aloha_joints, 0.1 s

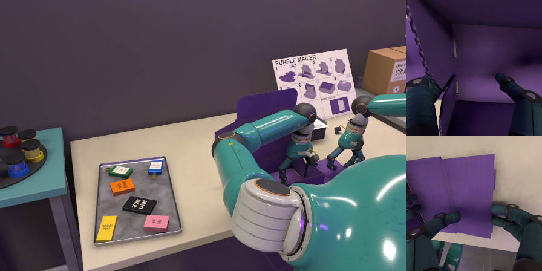R joints 103 76 -85 97 104 -69 123, 528 -255 17, -3 18 -98, 12 -98 -18, 48, tips 0 -31 130, 12 34 131, -12 35 132. L joints 105 20 -65 72 -104 94 170, 520 -82 19, 1 -1 -100, -14 99 -1, 75, tips 0 48 145, 12 -45 147, -12 -45 147. Torso joints 380. Base. Camera -347 452 713, 85 -21 -48, -25 -97 -1
[1.828, 0.347, -1.135, 1.256, -1.815, 1.634, 2.975, 0.60, 0.000, 0.048, 0.145, 0.012, -0.045, 0.147, -0.012, -0.045, 0.147, 1.803, 1.335, -1.481, 1.691, 1.809, -1.204, 2.148, 0.38, 0.000, -0.031, 0.130, 0.012, 0.034, 0.131, -0.012, 0.035, 0.132, 0.380, 0.000, 0.000, 0.000]

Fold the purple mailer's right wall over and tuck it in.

[1.817, 0.337, -1.150, 1.238, -1.823, 1.628, 2.969, 0.62, 0.000, 0.048, 0.146, 0.012, -0.047, 0.147, -0.012, -0.047, 0.148, 1.818, 1.331, -1.471, 1.693, 1.823, -1.219, 2.155, 0.25, 0.000, -0.031, 0.130, 0.012, 0.025, 0.129, -0.012, 0.024, 0.129, 0.380, 0.000, 0.000, 0.000]
